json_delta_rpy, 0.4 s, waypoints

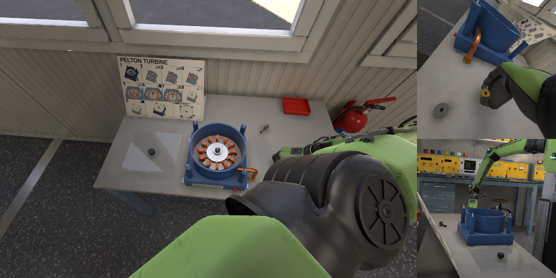R 171 -498 39, 0 0 -100, 88 47 0, 17, tips 15 31 124, 24 63 125, 6 63 125, -10 42 57. Base. Head -37 57. Camera 105 -42 767, 43 -33 -84, -61 -80 0

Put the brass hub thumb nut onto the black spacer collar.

{"arm": {"position": {"x": 87.8, "y": 6.6, "z": 90.4}, "rotation": {"roll": 9.0, "pitch": -2.7, "yaw": 23.5}, "grip": 0.02, "thumb": {"thumb_x": 1.8, "thumb_y": 20.1, "thumb_z": -6.6}, "index": {"index_x": -1.8, "index_y": -10.4, "index_z": -3.7}, "middle": {"middle_x": -0.4, "middle_y": -9.4, "middle_z": -3.8}, "ring": {"ring_x": 0.0, "ring_y": -0.7, "ring_z": 0.5}}, "base": {"forward": 0.1, "left": 0.0, "turn_left": 0.0}}
